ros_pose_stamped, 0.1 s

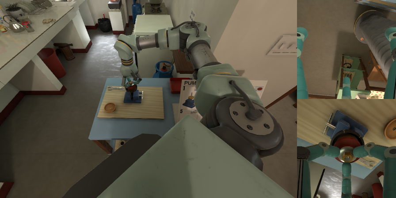R 528 -301 156, 0 0 -100, 68 73 0, 27, tips 0 -21 133, 19 11 132, -19 11 132. L 420 231 428, 0 0 -100, 0 -100 0, 142, tips 0 82 147, 71 -41 147, -71 -41 147. Base. Head -41 53. Camera 83 -50 664, 45 -40 -80, -66 -75 0
right_pose: {position: {x: 0.5280, y: -0.3015, z: 0.1557}, orientation: {x: -0.368, y: -0.930, z: 0.000, w: 0.000}}
right_gripper: {position: 0.0273}
right_thumb: {thumb_x: 0.0000, thumb_y: -0.0214, thumb_z: 0.1326}
right_index: {index_x: 0.0190, index_y: 0.0111, index_z: 0.1325}
right_middle: {middle_x: -0.0186, middle_y: 0.0110, middle_z: 0.1324}
left_pose: {position: {x: 0.4205, y: 0.2306, z: 0.4284}, orientation: {x: -1.000, y: -0.001, z: 0.001, w: 0.000}}
left_gripper: {position: 0.1421}
left_thumb: {thumb_x: 0.0000, thumb_y: 0.0820, thumb_z: 0.1466}
left_index: {index_x: 0.0711, index_y: -0.0410, index_z: 0.1465}
left_middle: {middle_x: -0.0711, middle_y: -0.0410, middle_z: 0.1465}
base: {forward: 0.0000, left: 0.0000, turn_left: 0.000}
head: {pan: -0.720, tilt: 0.918}

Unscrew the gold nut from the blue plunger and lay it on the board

right_pose: {position: {x: 0.5279, y: -0.3016, z: 0.1472}, orientation: {x: -0.368, y: -0.930, z: 0.000, w: 0.000}}
right_gripper: {position: 0.0271}
right_thumb: {thumb_x: 0.0000, thumb_y: -0.0219, thumb_z: 0.1328}
right_index: {index_x: 0.0193, index_y: 0.0109, index_z: 0.1324}
right_middle: {middle_x: -0.0185, middle_y: 0.0111, middle_z: 0.1326}
left_pose: {position: {x: 0.4206, y: 0.2306, z: 0.4283}, orientation: {x: -1.000, y: -0.001, z: 0.002, w: 0.000}}
base: {forward: 0.0000, left: -0.0003, turn_left: 0.000}
